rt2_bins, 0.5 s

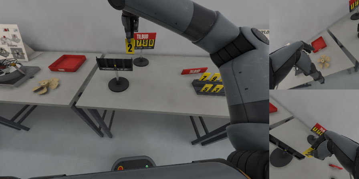R 592 -17 308, -1 0 -100, 99 -13 -1, 0, tips 17 38 124, 24 54 125, 6 54 125, -14 43 56. L 470 522 372, 0 0 -100, -100 0 0, 96, tips 17 13 122, 29 -106 123, 6 -107 125, -18 -107 121. Base. Camera 129 -6 461, 67 -5 -74, -8 -100 0

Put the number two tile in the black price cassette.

0 141 216 127 128 128 128 255 128 128 128 128 128 128 128 128 128 128 128 128 128 128 128 128 128 128 0 128 128 128 128 128 128 128 128 128 128 128 128 128 128 128
